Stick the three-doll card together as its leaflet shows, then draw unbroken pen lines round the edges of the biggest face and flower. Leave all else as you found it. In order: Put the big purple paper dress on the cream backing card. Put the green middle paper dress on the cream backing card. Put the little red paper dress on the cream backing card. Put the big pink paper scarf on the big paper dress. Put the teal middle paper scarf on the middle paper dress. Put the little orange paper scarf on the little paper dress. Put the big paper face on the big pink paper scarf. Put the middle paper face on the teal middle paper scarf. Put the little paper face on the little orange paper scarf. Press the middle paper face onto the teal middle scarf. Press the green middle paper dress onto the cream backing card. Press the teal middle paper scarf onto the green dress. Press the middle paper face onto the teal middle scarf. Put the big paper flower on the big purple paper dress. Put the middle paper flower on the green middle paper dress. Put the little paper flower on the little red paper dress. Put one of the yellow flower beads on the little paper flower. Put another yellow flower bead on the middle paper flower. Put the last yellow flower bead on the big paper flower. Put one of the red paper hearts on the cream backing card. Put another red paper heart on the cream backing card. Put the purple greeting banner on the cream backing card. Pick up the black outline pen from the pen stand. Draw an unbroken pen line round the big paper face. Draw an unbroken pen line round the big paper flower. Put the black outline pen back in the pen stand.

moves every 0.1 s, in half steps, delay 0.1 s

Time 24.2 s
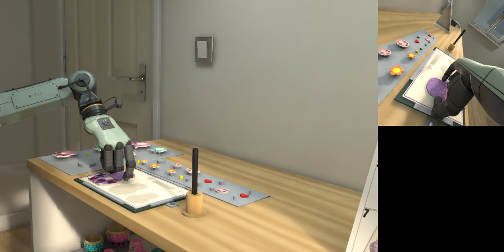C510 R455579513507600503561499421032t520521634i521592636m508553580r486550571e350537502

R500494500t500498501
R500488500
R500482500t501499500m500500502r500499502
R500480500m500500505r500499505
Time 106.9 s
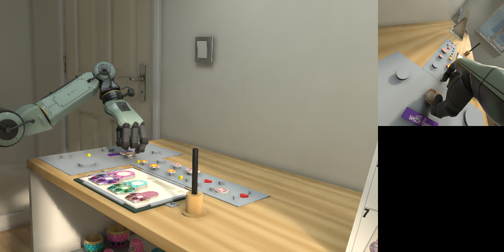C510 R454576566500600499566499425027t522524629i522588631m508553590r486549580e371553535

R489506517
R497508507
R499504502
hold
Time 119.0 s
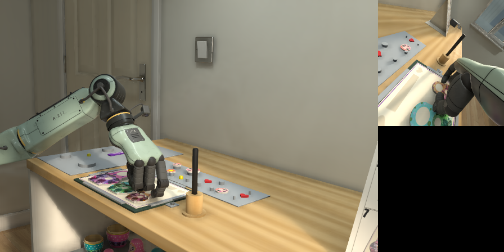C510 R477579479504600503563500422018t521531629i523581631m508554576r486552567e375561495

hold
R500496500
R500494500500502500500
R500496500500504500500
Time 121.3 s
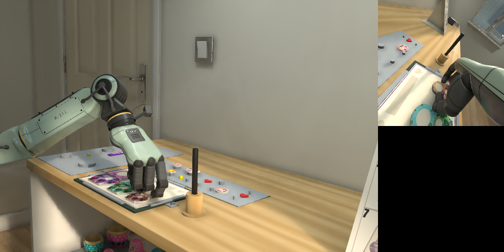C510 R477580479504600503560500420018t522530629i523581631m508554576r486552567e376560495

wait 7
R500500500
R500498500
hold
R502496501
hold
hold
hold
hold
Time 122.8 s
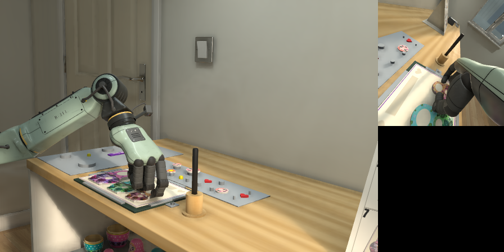C510 R477579479504600503560500420018t522530629i523581631m508554576r486552567e376560495

R500500500
R500502500
R499502502
R501502503
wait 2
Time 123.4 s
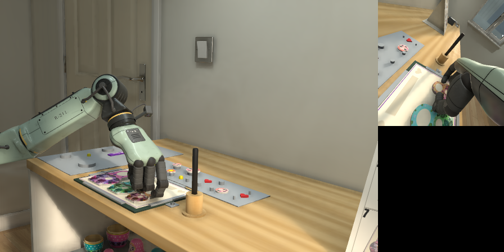C510 R477580479504600503559500420018t522530629i523581631m508554576r486552567e376560495

Rt500504499i501494498
Rt500501499i500498499
Rt500499500i500501500
hold
Rt500498500i500501500
Rt500498500i500502500
R498500499t500497500i499503500
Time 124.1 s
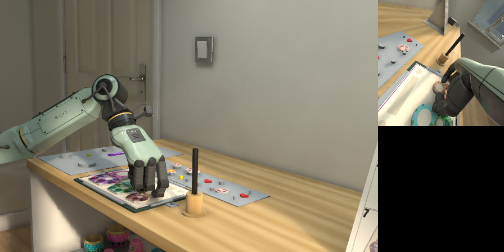C510 R478580479504600503560500420020t522529629i523582631m508554576r486552567e376560495

Rt500495500i499506500m500499504r500499503
Rt500497500m500498508r500499506
Rm500498509r500499506
Ri500501499m500500507r500499507
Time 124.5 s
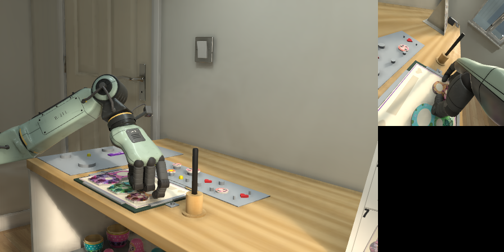C510 R477580479504600503560500420026t521525629i522588631m508552582r486550572e376560495

R500498500m500500506r500499506
Rr500498505
R500494500
R498492499
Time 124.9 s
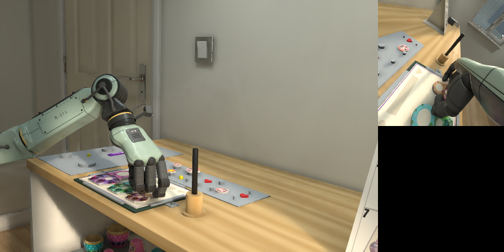C510 R477579479504600503560500420026t521525629i522588630m508552589r487548579e376560495

R498490499
R498488499
R499484502
R500484504
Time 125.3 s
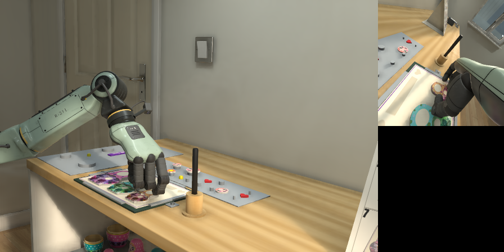C510 R477577479504600503560500420026t521525629i522588630m508552589r487548580e377560495

R508484515
R517486530499498502500
R525492545
R531498560499498502500
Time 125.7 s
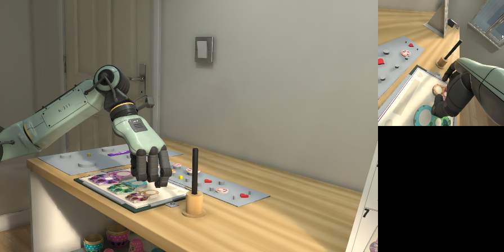C510 R480574484504600503560500420026t521525629i522588630m508552589r487548580e381557498

R536502568499496502500
R539502576499496502500
R540500579499496502500
R540500579497496501500
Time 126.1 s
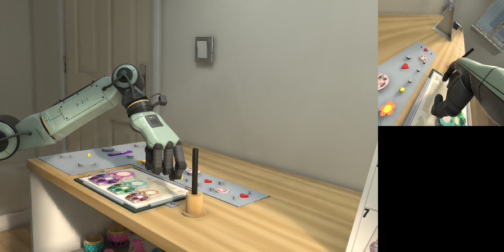C510 R488574500502600502562500422026t521525629i522588630m508552589r487548580e388551506

R540500579497496501500
R538500578500496500500
R537500571500496500500
R533500565
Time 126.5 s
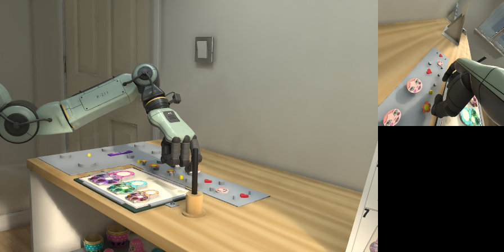C510 R496574517500600500564500423026t521525629i522588630m508552589r487548580e396541515

R526500552500498500500
R520502541500498500500
R513506524500498500500
R506510510
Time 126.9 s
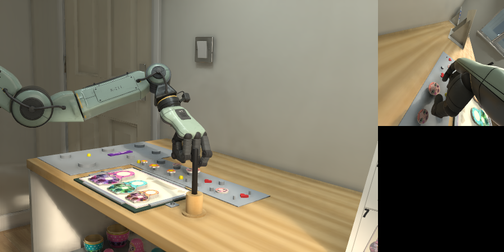C510 R502575528499600499565500424026t522525629i522588630m508552589r487548580e400534520

R502508501
hold
hold
hold
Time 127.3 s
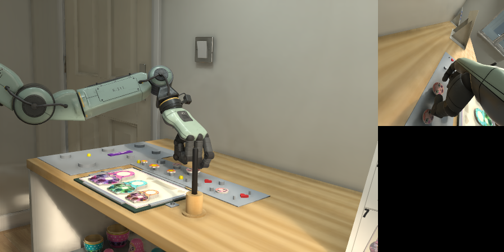C510 R503576528500600499566500425026t521525629i522588630m508552589r487548580e400535520

R501502498
R503506499
R503508499
R501508498
R500508500
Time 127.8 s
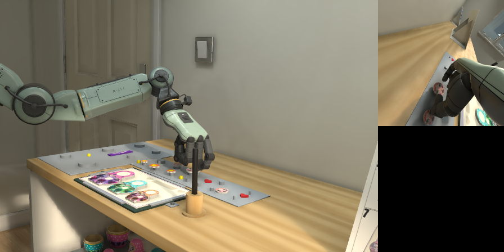C510 R503578528500600499566500425026t521525629i522588630m508552589r487548580e400534519

R500506500
R500504500
hold
hold
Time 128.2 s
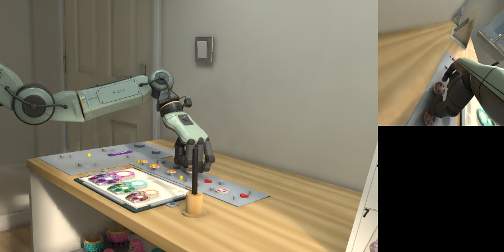C510 R503579528500600499566500425026t521525629i522588630m508552589r487548580e400535519

hold
Rt501504499i501497500
Rt501505499i501495500
hold
Rt500503500i500495500
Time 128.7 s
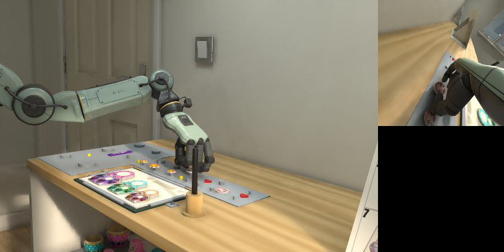C510 R503579528500600500566500425020t522529628i523584630m508552589r487548580e400535519

Ri500495500
Ri500495500
Rt500502500i501495500
Rt500503500i500501500
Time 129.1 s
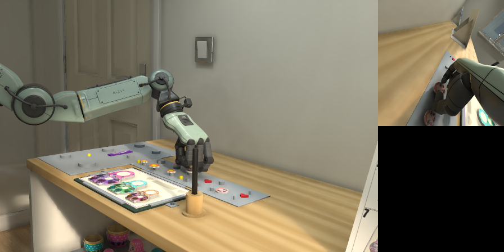C510 R503579528500600500566500425015t522531628i523580631m508552589r487548580e400535519

Rt500504501i500501500
Rt500504500
hold
Rt500503500
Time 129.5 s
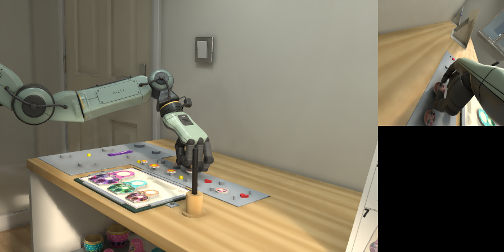C510 R503579528500600500566500425011t522536628i523581631m508552589r487548580e400535519

hold
R500498500t500502500
R501494498
R501490498
R500488500t500501500
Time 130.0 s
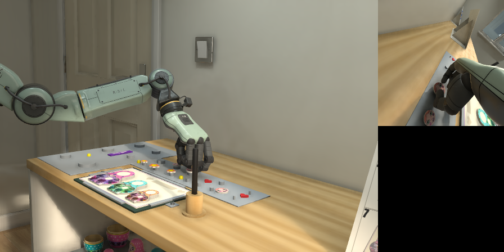C510 R503578528500600500566500425009t522538629i523581631m508552589r487548580e400534519

R496486500
R490482497t500501500
R480486495t500501500
R467492491t500501500
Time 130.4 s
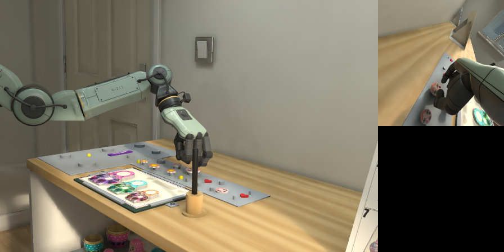C510 R501574527500600500566500425008t522539629i523581631m508552589r487548580e399536519

R452496488t500501500
R443498486
R434500481
R426500478t500501500
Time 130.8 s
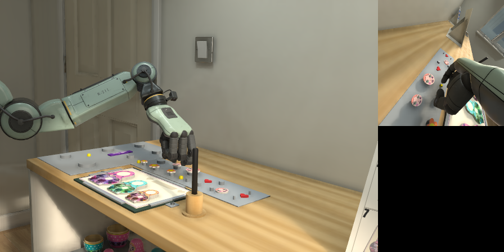C510 R489574524500600500566500425007t522540629i523581631m508552589r487548580e389547516

R423500476t500497499i500498499
R423502476t500499499i500496499m500500499r500501499
R426502478t500499500m500501501r500501500
R429500481t500502501i501496501
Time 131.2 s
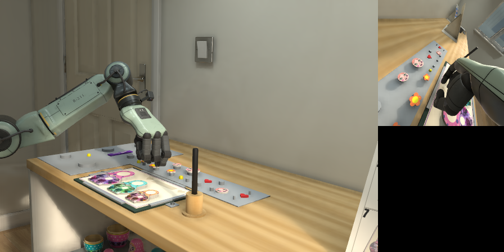C510 R472574519501600500566499425007t522538628i523578630m508552589r487549579e377557512

R436500485i501496501r500500501
R445502485t500502500i501495500
R457504488i500495500
R472510493t500501500i500495500
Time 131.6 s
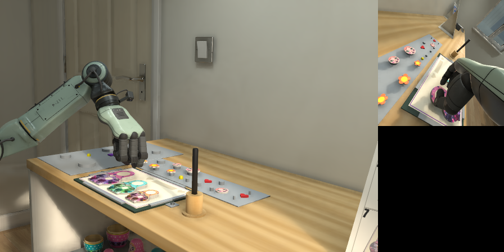C510 R459574516501600500566500425003t523540629i524572631m508553590r487549580e368563509

R484512497t499502500i500495500
R494510499t500503500i501495500
R498510499t500504500i501495500
R500510500t500504500i500495500
